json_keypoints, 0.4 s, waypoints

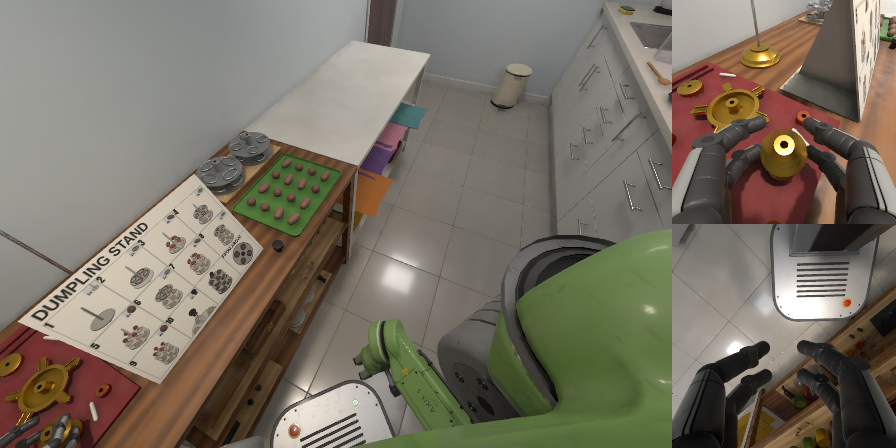R 192 -176 705, 0 0 -100, 0 100 0, 29, tips 18 -23 147, 18 23 146, -18 23 146, -18 -23 147. L 293 502 874, 79 -21 -57, -26 -96 0, 39, tips 18 28 146, 18 -28 146, -18 -33 147, -18 33 147. Base. Head -21 52. Camera 100 -25 1531, 57 -22 -79, -35 -94 0
{"right": {"points": [191.6, -176.2, 825.0, 191.5, -200.9, 705.0, 191.5, -151.5, 705.0], "thumb": [18.4, -22.8, 146.6], "index": [18.4, 22.6, 146.3], "middle": [-18.4, 22.6, 146.3], "ring": [-18.4, -22.6, 146.6]}, "left": {"points": [198.3, 527.3, 942.8, 285.3, 473.1, 873.8, 300.9, 530.3, 874.0], "thumb": [18.5, 27.7, 146.5], "index": [18.4, -27.6, 146.3], "middle": [-18.4, -32.6, 147.1], "ring": [-18.4, 32.8, 147.3]}, "base": [0.0, 0.0, 0.000], "head": [-0.362, 0.916]}

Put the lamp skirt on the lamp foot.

{"right": {"points": [191.5, -176.4, 824.9, 191.5, -201.0, 704.9, 191.5, -151.6, 705.0], "thumb": [18.4, -23.0, 146.6], "index": [18.4, 22.8, 146.3], "middle": [-18.4, 22.8, 146.3], "ring": [-18.4, -22.7, 146.5]}, "left": {"points": [245.8, 549.4, 1012.8, 327.4, 485.3, 945.5, 349.3, 540.8, 945.6], "index": [18.4, -28.0, 146.2], "middle": [-18.4, -0.5, 136.1], "ring": [-18.4, 0.7, 136.2]}, "base": [-0.3, 0.0, 0.000]}
